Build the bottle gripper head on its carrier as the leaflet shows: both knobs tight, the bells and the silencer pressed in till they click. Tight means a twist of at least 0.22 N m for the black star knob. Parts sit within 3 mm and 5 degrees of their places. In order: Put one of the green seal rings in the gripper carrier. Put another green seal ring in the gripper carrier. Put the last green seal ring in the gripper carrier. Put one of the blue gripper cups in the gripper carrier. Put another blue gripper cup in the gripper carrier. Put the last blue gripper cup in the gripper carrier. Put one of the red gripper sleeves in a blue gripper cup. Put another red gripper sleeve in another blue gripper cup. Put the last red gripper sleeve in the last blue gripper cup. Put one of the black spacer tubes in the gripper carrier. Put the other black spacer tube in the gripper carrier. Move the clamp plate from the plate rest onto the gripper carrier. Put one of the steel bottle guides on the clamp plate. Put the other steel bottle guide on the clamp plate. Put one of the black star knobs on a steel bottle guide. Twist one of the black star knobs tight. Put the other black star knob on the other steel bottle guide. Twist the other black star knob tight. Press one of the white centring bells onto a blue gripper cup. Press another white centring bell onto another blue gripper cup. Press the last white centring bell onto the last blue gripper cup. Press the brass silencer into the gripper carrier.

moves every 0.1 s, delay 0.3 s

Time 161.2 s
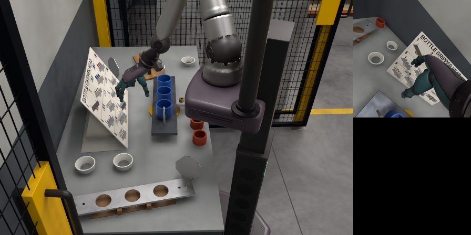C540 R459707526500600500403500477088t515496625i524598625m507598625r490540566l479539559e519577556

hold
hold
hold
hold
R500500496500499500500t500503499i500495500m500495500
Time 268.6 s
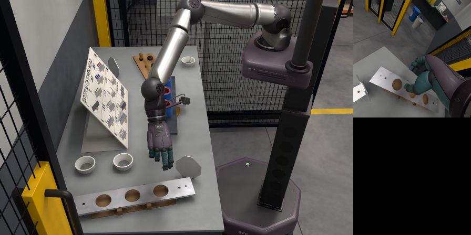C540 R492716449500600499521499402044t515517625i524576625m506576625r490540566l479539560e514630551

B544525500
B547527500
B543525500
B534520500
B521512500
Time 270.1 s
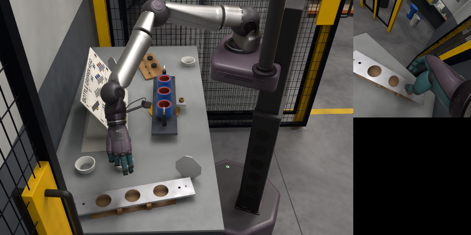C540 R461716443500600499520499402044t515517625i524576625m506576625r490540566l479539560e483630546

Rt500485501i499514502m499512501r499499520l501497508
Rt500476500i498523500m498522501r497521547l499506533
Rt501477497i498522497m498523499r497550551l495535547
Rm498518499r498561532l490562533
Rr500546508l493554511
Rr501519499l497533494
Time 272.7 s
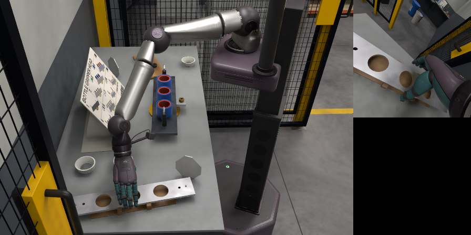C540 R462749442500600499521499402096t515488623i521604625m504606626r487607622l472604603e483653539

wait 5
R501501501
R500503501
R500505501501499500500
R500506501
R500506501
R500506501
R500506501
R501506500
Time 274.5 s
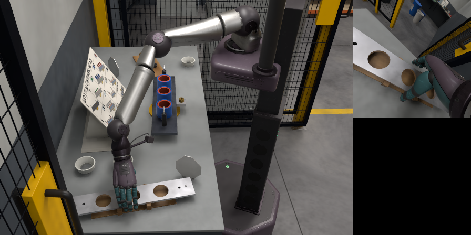C540 R462754442501600500521500402096t515488623i521604625m504606626r487607622l472604603e484657537

hold
hold
hold
hold
hold
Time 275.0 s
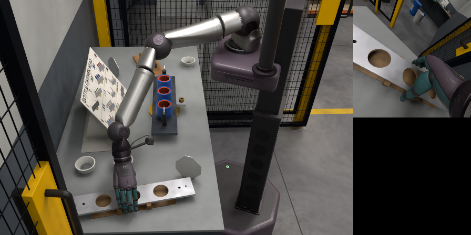C540 R462756442501600500521500402096t515488623i521604625m504606626r487607622l472604603e485658537

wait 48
R501500500
R501501500
hold
hold
hold
Rt500502501i500499501m500499500r500499500l500499501
Rt500517502i500488501m500488500r500488500l500491505
hold
Ri500489499m500489499r500490499l501492504
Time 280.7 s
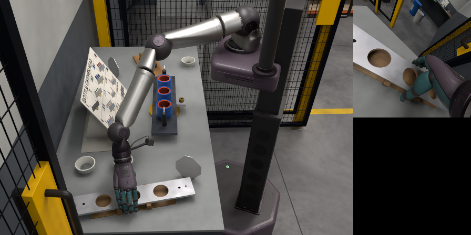C540 R462756442500600500521500402096t515488623i521604625m504606626r487607622l472604603e485659537

Rt500497500i500496500m500495500r500495499l501495502
Rt500512501i499495501m500499500r500497500l500498501
Rt501528499i499488501m500497500
Rt502540497i499484501m500493500
Rt502536496i500482500r500494500
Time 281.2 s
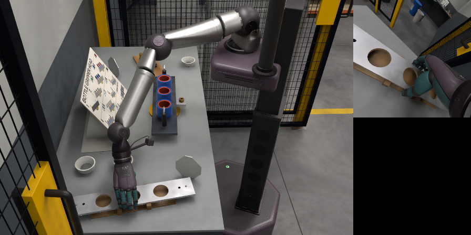C540 R462756442501600500521500402079t515499625i521592625m504593625r488593621l473592608e485659537

Rt501536495i500479499m501489499l500498501
Ri500478499
Rr500493500
hold
hold
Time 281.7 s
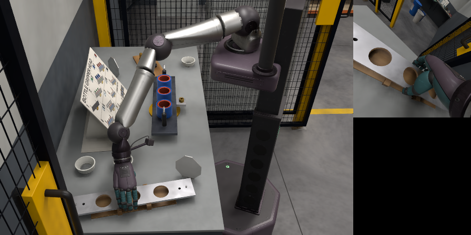C540 R462756442500600500521500402074t516504625i521593626m504593625r487593621l472592608e485659537

hold
hold
R502497501
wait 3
R501496500
R500495500
R500493500
R500492500
R501490500
R502489501
R502486501
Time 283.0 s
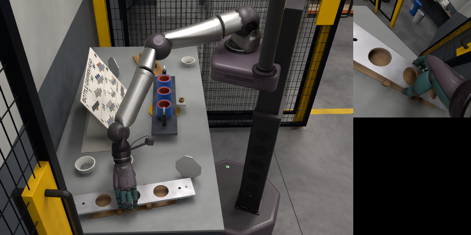C540 R462756442500600500521500402074t516504625i521592625m504593625r487593621l472591609e485659537

R502487502
R501488501
R502491501
Rt499537495r501493500
R501495501
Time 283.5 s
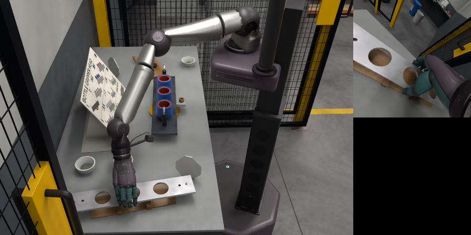C540 R462752442500600500521500402074t516504625i521592625m504593625r487593621l472591609e484655538

hold
hold
hold
hold
hold
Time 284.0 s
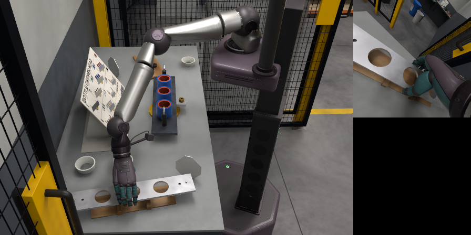C540 R462750442500600500521500402074t515503625i521592625m504593625r488593621l472591609e484654538

R501498500
hold
hold
hold
R502493501
R502488502
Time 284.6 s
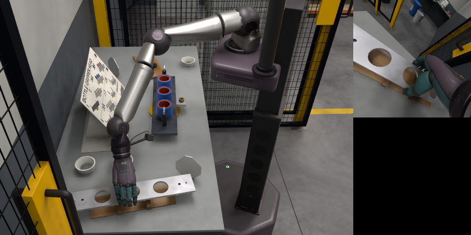C540 R462751442500600500521500402074t515503625i521592625m504593625r488593621l472591609e484654538

R501482502
R501478501
R501472501
R500466501
R501461501
R502458501e499474508
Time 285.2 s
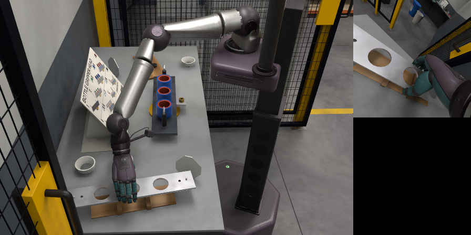C540 R462746442500600500521500402074t515503625i521592625m504593625r488593621l472591609e483651539

R505458502500501500500
R506458504500502500500t501536495i500480500m499490499
R508463506500503500500
R511467509500505500500
R517472514500507500500
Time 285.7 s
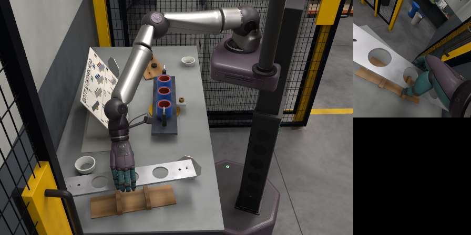C540 R462730442500600500521500402074t515503625i521592625m504593625r488593621l472591609e482640542

R522475517500509500500
R528479521500510500500
R530482523500511500500
R531485523500512499500
R530486522499513499500
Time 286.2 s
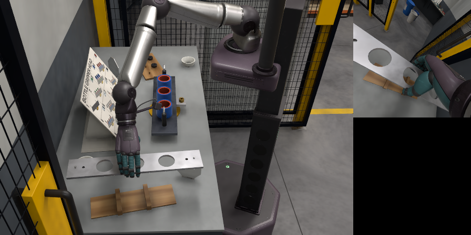C540 R468718447500600500512500401074t515503625i521592625m503593625r488593621l472591609e483624547

R528488523500513499500
R526489524500513500500
R521490527500513500500
R517492529500513500500
R511494531500513500500
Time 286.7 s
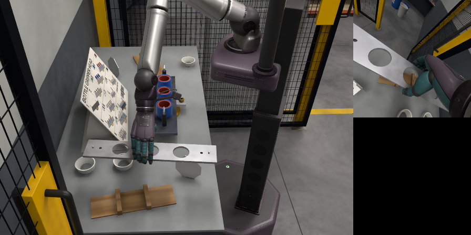C540 R480713457501600499493500400074t516504625i521592625m503592625r488592621l472591609e490605550

R508496531501513500500
R506496532501514500500
R505496532500514500500
R505497532500514500500
R506498531500514500500
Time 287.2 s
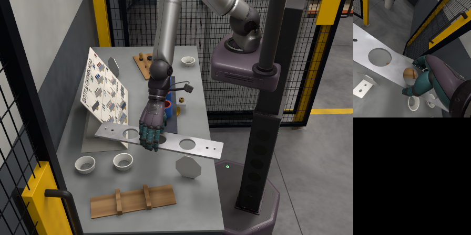C540 R485711469501600499474500403074t516504625i521592625m503592625r488592621l472591609e501590549

R507498531501514500500
R507497532501514500500
R508496532500513500500
R508496533500514500500
R508496533500514500500
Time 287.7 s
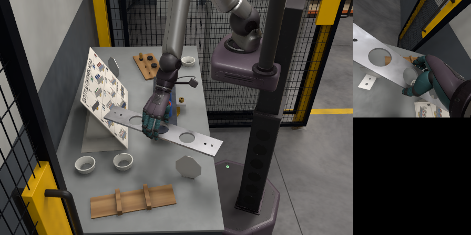C540 R487711482501600499454500411074t516504625i521592625m503592625r488592621l472591609e509582547

R508497533501514500500
R508497533501514500500
R508497533500513500500
R507498534500513500500
R506498534500513500500
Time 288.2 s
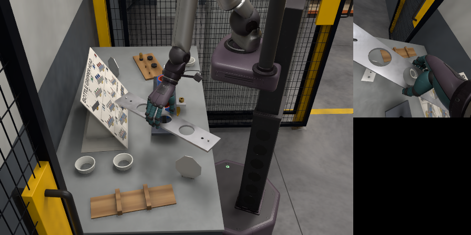C540 R490710496501600499437500422074t516504625i521592625m503592625r488592621l472591609e516576547

R504498535501513500500
R503498535501513500500
R502497537500513500500t500536495i500479500m501490500
R501497538500512500500
R500498540500512500500
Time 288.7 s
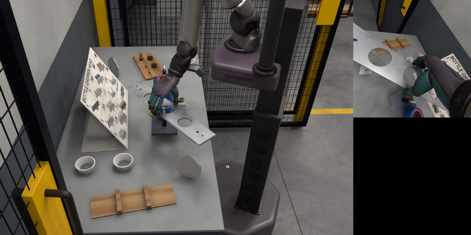C540 R492710510501600499423500436074t516504625i521592625m503592625r488592621l472591609e520573549

R500499540500512500500
R500500540500512500500
R500500540500512500500
R500500541500512500500
R501500541501511500500
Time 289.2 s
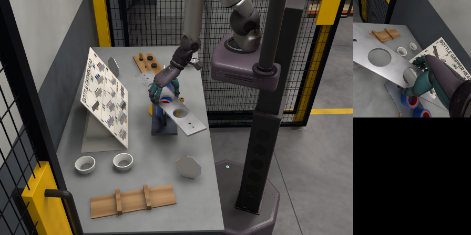C540 R491710526501600499413500451074t516503625i522592626m504592626r488592621l472591609e520572555

R500500542501511500500
R499499541500512500500
R498499541500512500500
R499499541500512500500
R500498541500512500500
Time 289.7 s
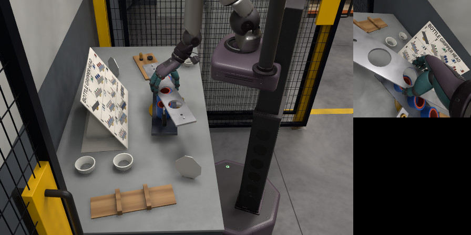C540 R491711543501600500406500466074t515503625i522592626m504592626r488592621l472591609e519572562

R500497541500512500500
R499498540500512500500
R498501539500511500500
R498507535500510500500
R498512531500508500500
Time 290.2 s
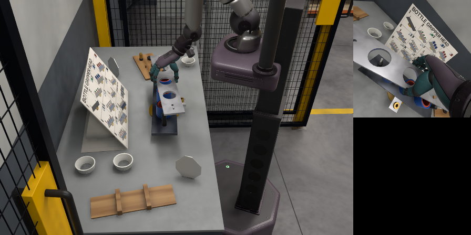C540 R490711561501600499401500484074t515503625i522592626m504592626r488592621l472591609e520572572

R499515522499506500500
R500516515
R500514508500502500500
R501511503
R501506500
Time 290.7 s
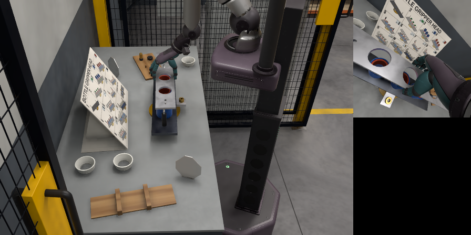C540 R488716574501600498400501497074t515503625i522592626m504592626r488592621l472591609e516576580

R501502500
hold
hold
hold
R501498500
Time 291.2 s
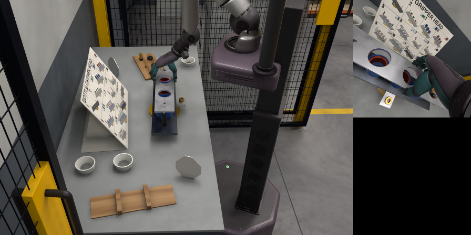C540 R488720575501600498400501498074t515503625i522592626m504592626r488592621l472591609e510581582

R500498499
R499499499
R499500499499499500500
R500501500
R501502501
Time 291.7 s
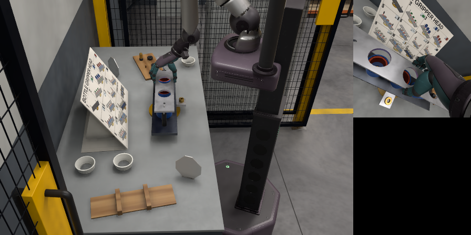C540 R488721575501600499400501498074t515503625i522592626m504592626r488592621l472591609e510581582

hold
hold
R501499500
Rt501536495r499493501
hold
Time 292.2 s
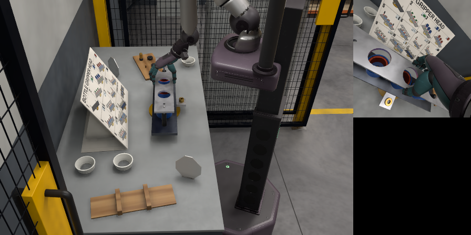C540 R487722575501600498400501497074t515503625i522592626m504592626r488592621l472591609e509583583

hold
hold
hold
R502498501i499479500r500494500
hold
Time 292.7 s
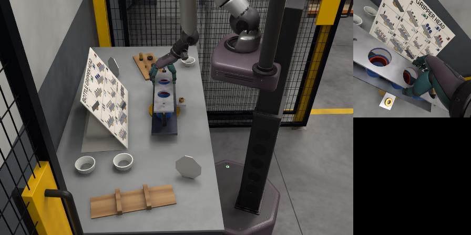C540 R487722575501600498400501497074t516503625i522592626m504592626r487592622l472591609e508583583

hold
R502498500
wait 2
R501498500
R501498499501500500500
R501499499
R501500500
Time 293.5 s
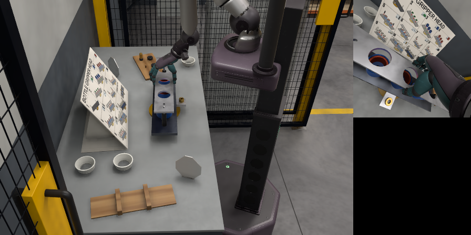C540 R487722575501600498400501497074t516504625i521592626m504592626r487592622l472591609e508583583

hold
R501500501
R501499500
hold
hold
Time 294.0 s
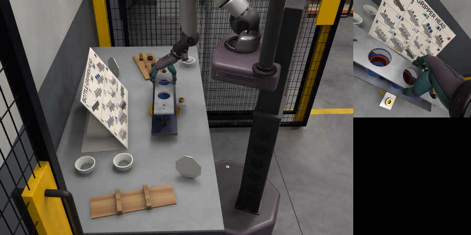C540 R487723575501600499400501497074t516504625i521592626m504592626r487592622l472591609e507584583

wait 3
R502497501
R502498501
R502498501501500500500
R501499501
R501499500
R501500500
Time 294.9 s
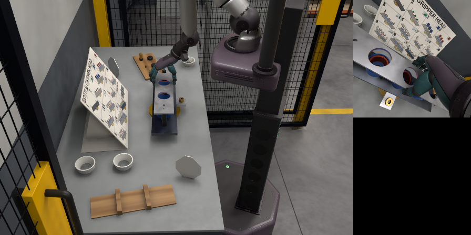C540 R487723574501600499400501497074t516504625i521592626m504592626r487592622l472591609e507584583

hold
hold
hold
hold
hold
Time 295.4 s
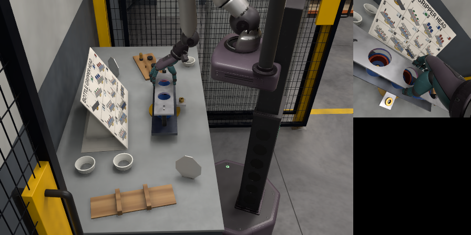C540 R487724575502600500400502497074t516504625i521592626m504592626r487592622l472591609e506585582

R501499500500499501500
hold
R502500501
R502500501
R502500501
R501500500
R501500500
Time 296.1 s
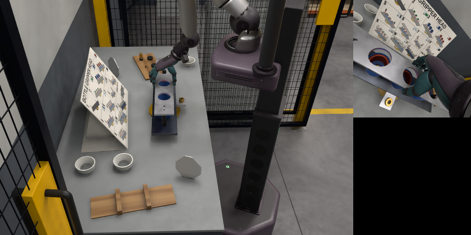C540 R487724575501600500400501496074t516504625i521592626m504592626r487592622l472591609e506586582

R501500500t499536495r501494500
R501500501
R501500501
hold
hold
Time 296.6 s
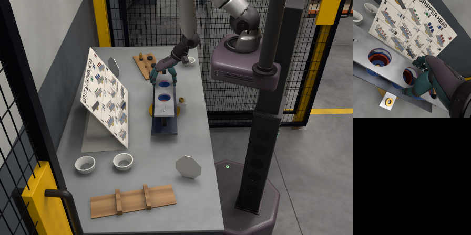C540 R487725575501600500400501496074t516504625i521592626m504592626r487592621l472591609e505587583

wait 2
R502498500499500500500
R502499499
R502500500
R502500500499500500500
R502500501
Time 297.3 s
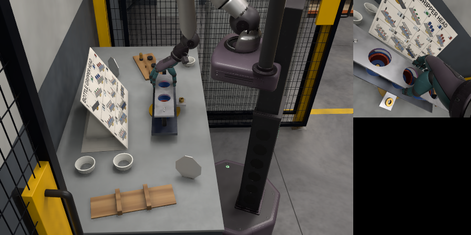C540 R487726575501600499400501496074t516504625i521592626m504592626r488592621l472591609e504587583

R502500502498500500500
R502501502
R502501501498500500500
R502501500
R502500500
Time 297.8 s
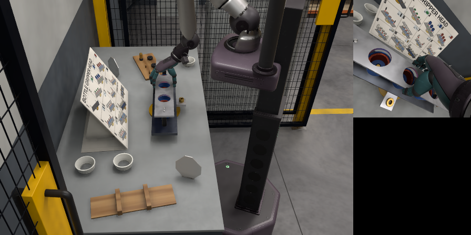C540 R487727575501600498400501496074t515504625i521592626m504593626r488593621l472591609e504588584

hold
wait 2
R502500500
R501502500
R501504500
R501504500
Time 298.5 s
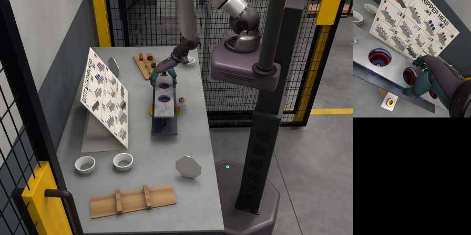C540 R487728575501600496400501496074t515504625i521592626m504593626r488593621l472591609e503590586

R501503501
R501503501
R501504501
R501498500
R501497501l500498501
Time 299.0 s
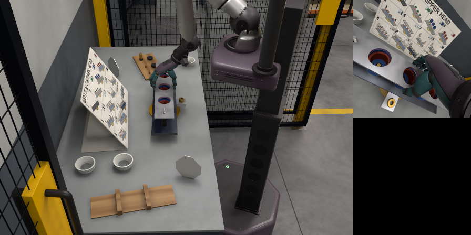C540 R487730575501600496400501496074t515504625i521592626m504592626r488593621l472591609e501592586

hold
hold
hold
hold
hold
